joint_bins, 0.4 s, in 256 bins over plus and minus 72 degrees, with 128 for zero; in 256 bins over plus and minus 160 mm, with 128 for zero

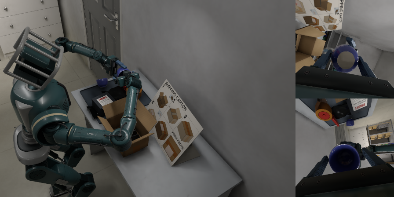R joints 93 37 -77 97 124 -47 141, 484 28 342, 8 89 -45, -100 4 -9, 106. L joints 82 57 -80 116 140 -12 46, 486 40 348, 38 -93 -3, 14 3 99, 79. Torso joints 352. Base. Camera 65 -1091 1327, 33 64 -70, 91 -41 5

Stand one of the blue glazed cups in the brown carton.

128 128 128 128 128 128 128 229 128 128 128 128 128 128 128 169 128 128 128 128
